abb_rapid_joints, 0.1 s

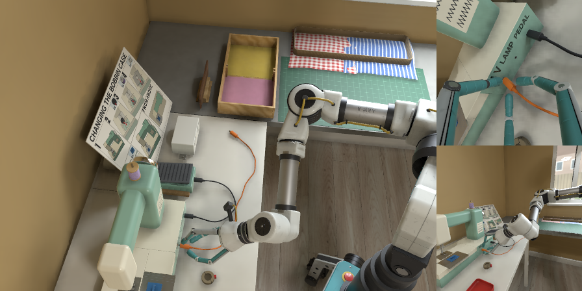R joints 93 -9 -119 104 26 -75 -69, 554 311 799, 70 31 -64, -59 -27 -76, 28, tips 0 -21 199, 17 10 199, -17 10 200. Torso joints 255. Base. Camera 198 714 1982, 33 -51 -79, -84 -55 1
MoveAbsJ [93.3,-8.6,-118.6,103.8,26.4,-75.0,-68.7], vmax, fine, tool0;
g_MoveTo 27.6;
Set_thumb [0.0,-20.6,199.4];
Set_index [17.4,10.0,199.4];
Set_middle [-17.3,9.7,199.6];
Set_torso [255.4];
Set_base [0.0,0.0,0.0];

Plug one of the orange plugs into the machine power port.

MoveAbsJ [92.7,-9.1,-119.0,101.7,25.9,-73.9,-68.9], vmax, fine, tool0;
g_MoveTo 21.5;
Set_thumb [0.0,-17.6,198.9];
Set_index [12.9,7.4,198.5];
Set_middle [-12.7,7.2,198.6];
Set_base [-0.1,-0.1,0.0];
